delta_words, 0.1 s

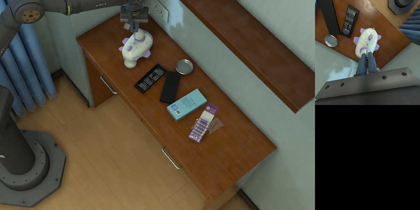R -34 1471 1092, 0 100 0, -100 0 1, 7. Camera 1701, 4 89 45, 100 -4 0

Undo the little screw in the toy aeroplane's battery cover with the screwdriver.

R away 1 close 7
